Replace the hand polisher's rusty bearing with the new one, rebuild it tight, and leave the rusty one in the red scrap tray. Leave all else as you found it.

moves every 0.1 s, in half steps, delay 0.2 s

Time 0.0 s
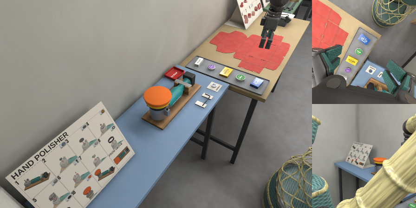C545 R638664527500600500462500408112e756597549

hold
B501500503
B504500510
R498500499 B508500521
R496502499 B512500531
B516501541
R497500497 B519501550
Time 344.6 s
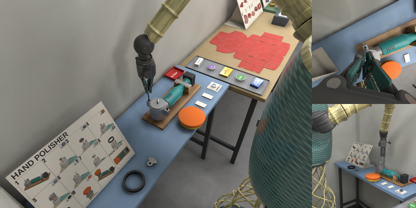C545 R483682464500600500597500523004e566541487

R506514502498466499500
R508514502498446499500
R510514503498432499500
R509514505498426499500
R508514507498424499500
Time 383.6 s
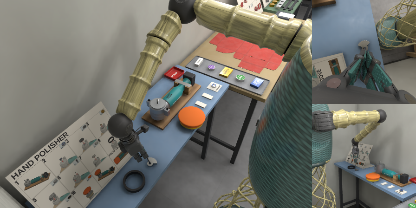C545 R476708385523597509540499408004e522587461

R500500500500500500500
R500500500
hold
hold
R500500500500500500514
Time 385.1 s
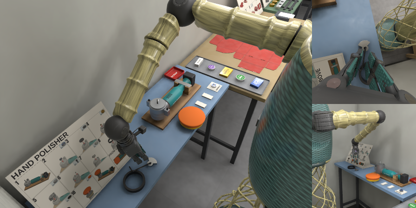C545 R475709385526596511540500408018e521588459

hold
R501486504499506504504
R503470511498514506511
R504454520497520510500
R505448531496526513511
R510456549496530513500e550454553
R517470566499532510513
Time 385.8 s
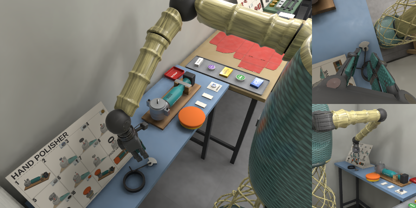C545 R476703388523597508532500405029e524583464

R521480580502534507500
R523484589502534507513
R524490589500534506500
R523490589502532507513
R521492588502532507500
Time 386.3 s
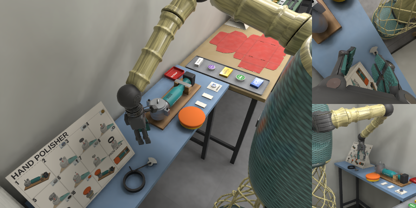C545 R480695406514599502502502400063e540573480

R519488586502534507514
R521486586501534509500
R523488587501532509514
R524486589502532507500
R523486589502532507509
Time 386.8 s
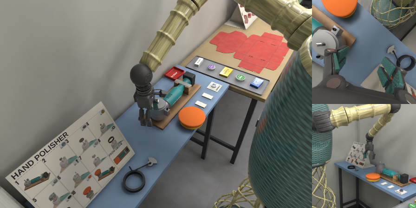C545 R486692430507600499471501404089e559568494

R521496580503530505500
R520510569503524505500
R516526555501516503500
R512534542500510500500
R508530528
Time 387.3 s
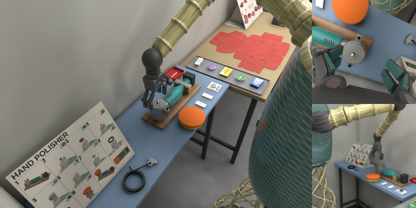C545 R492691452500600500445500416108e577566504

R505520518502504501500
R503510509
hold
hold
hold
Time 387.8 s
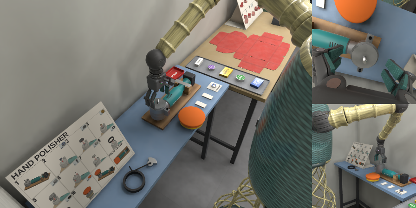C545 R494697460500600500440500420108e581570506

hold
R501508498500500500503
R499518497500500500495
R497530497
R497536497500500500495
R497532497
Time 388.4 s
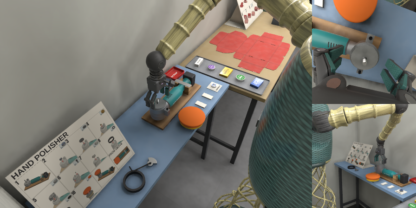C545 R494700460500600500440500420103e580571506

R499522497
R500510500
R500502500
hold
R501500498500500500460
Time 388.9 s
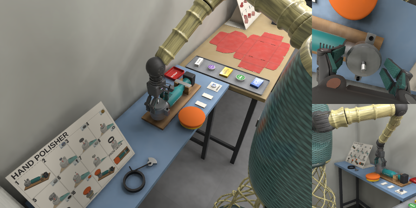C545 R494707459500600500440500420101e577575506

R501500498500500500460
R500500500500500500460
R500498500500500500460
R498500499500500500490
R498498499500500500490
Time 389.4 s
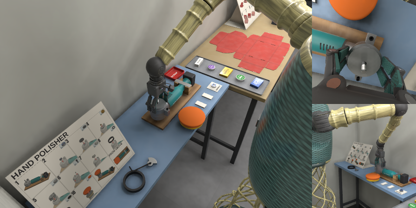C545 R494707459500600500440500420085e577575506

R501498498500500500490
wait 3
R498500499
R498498499
hold
R500494500
R500492500
R501490498
R501490498
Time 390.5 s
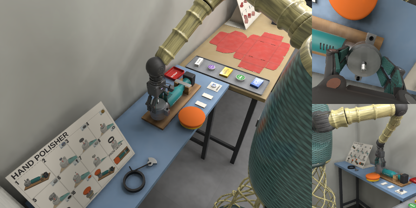C545 R494706459500600500440500420085e577575506

R500490500
R500490500
hold
R500496500
hold
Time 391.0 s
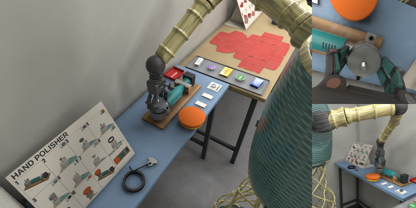C545 R494704459500600500440500420085e578574506

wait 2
R499492497
R499484497
R500476500
R500470500
R503468499
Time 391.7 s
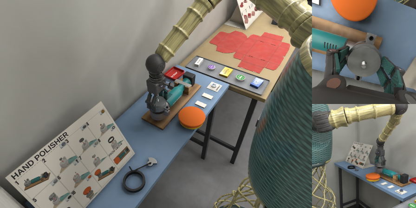C545 R494702459500600500440500420085e578573506

R503468499
R501468498
R500468500
R498466499
R501466498
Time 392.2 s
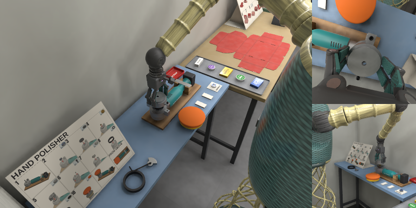C545 R494694459500600500441500420085e581568506

R501472498
R500480500
hold
hold
R501498498
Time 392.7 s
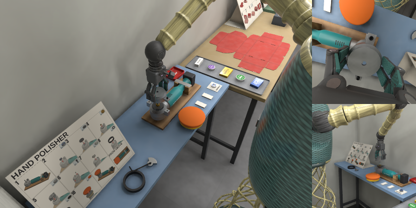C545 R494687459500600500440500420085e584564506

hold
hold
hold
R485500487
R471500472
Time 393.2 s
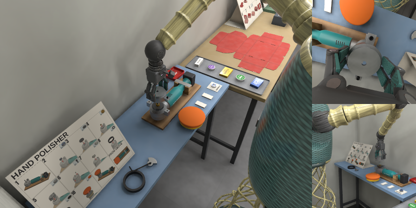C545 R494686459500600500440500420085e584564506

R457500455
R447500442
R445500435
R444502437
R450514445
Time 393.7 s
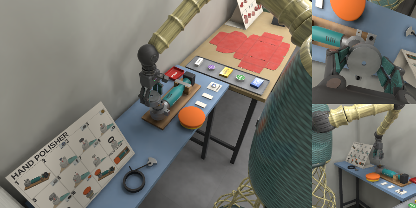C545 R486687451500600500441500420085e573564501

R458530453
R470554463
R477572472
R484580478
R486580483
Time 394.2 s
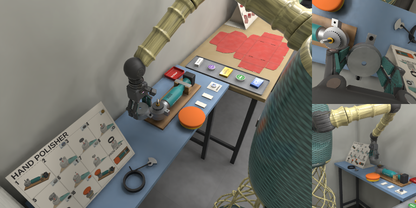C545 R473694437501600500440501420085e556570493

R493580489
R499578496
R502566501
R504548501
R502528501
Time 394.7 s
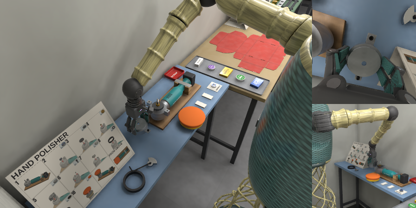C545 R470716433501600500440500420085e547584488

R500514500
R500506500
R500504500
hold
hold
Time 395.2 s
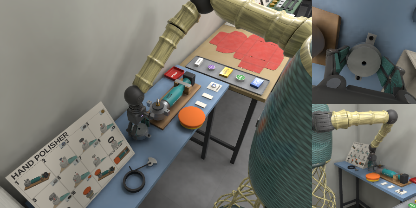C545 R471724433500600500440500420085e545589488

hold
R501500498500500500518
hold
hold
R500498500
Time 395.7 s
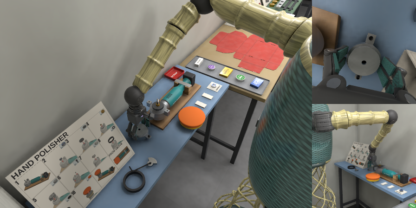C545 R470724433500600500440500420090e545589488

hold
hold
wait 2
R500488500
R500472500
R501454503
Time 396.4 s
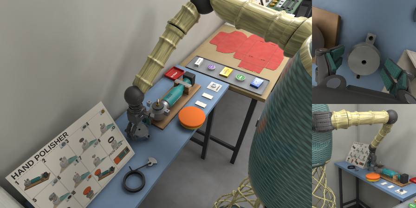C545 R471724433500600500440500420103e545589488

R503440505500500500489
R506424506
R512416510500500500479
R514412515
R519416521499500497485
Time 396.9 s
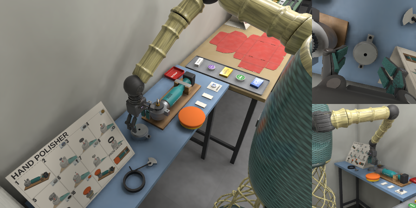C545 R472708434500600500440500420089e549580490

R533434535
R547456550500500500481
R556474563
R558482568501500498483
R555492565
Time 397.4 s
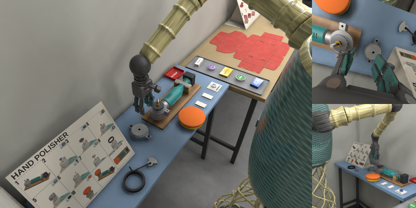C545 R480691444499600500441500420051e563567497

R547500557501500498497
R534514538
R521526519
R512526510
R506520506500500500500
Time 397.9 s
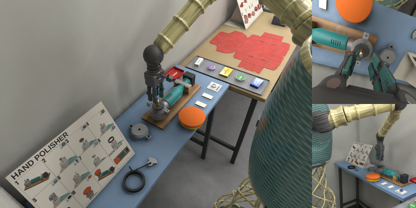C545 R492690458500600500441500420037e580566505

R503510503
R502502501500500500503
hold
R498500499500500500496
hold
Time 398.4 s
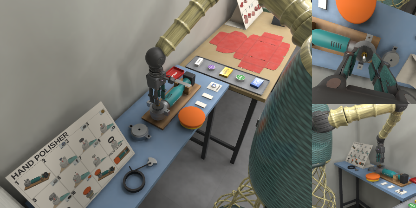C545 R494695459500600500441500420040e581568506

hold
R501498498
hold
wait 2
R500506500500500500503
R500514500500500500495
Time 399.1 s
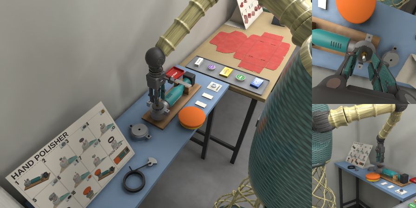C545 R494695459500600500441500420036e581568506

R498522499
R499526497500500500492
R501526498
R502520501
R502512501
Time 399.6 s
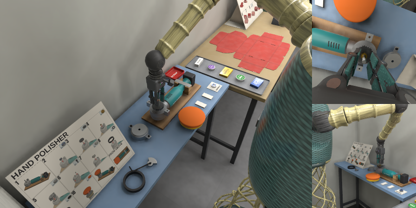C545 R494699459500600500441500420029e579571506

R501508498
R499506497
R499504497
hold
hold
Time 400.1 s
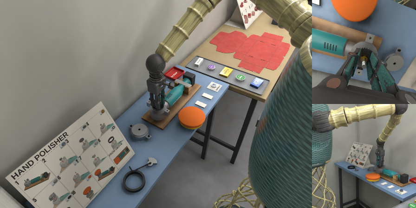C545 R494703459500600500441500420029e578573506

hold
R500500500500500500471
hold
hold
hold
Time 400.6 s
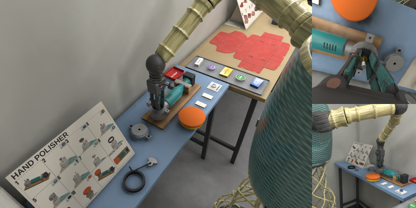C545 R494703459500600500441500420015e578573506

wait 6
R500498500
R500496500
R501492498
R501490498
R500490500
R500490500
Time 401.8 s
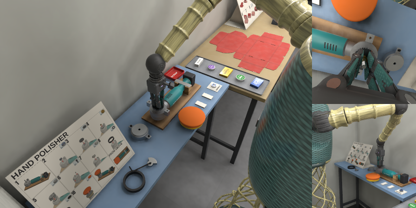C545 R494702459500600500441500420014e578572506

R498492499
R498494499
hold
R500498500
hold
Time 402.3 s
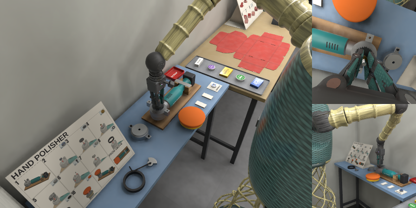C545 R494700459500600499441500420014e579571506

hold
R501494498
R501486498
R501476498
R501470498
R500468500
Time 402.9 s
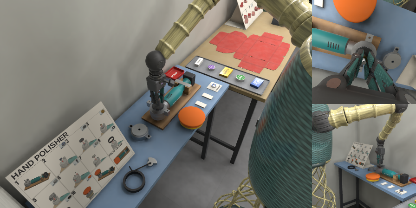C545 R494698459500600500441500420014e579570506

R498470499
R498476499
R500482500
R500490500
hold
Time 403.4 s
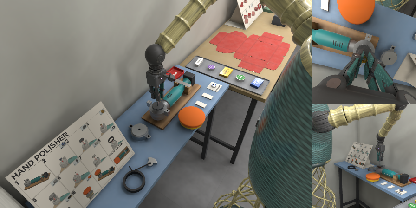C545 R494691459500600500441500420014e582566506

hold
R510494482
R521490465
R534500446
R540518433
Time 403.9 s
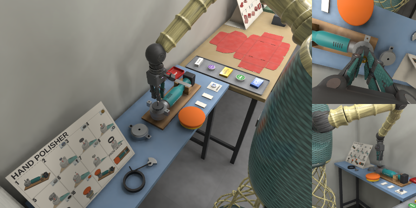C545 R495689457500600500441500420014e582565506

R541532429e476512495
R540538431e473518494
R539544435e469522492
R536550438e463530491
R526562451e461542492
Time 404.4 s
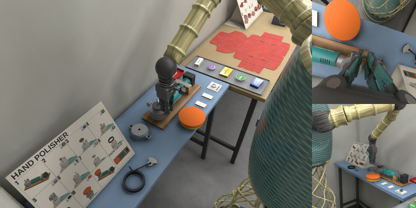C545 R505695441500600500441500420014e578565504

R516578469e461554492
R509588484e464562493
R507586492e472564495
R504570495
R503552497
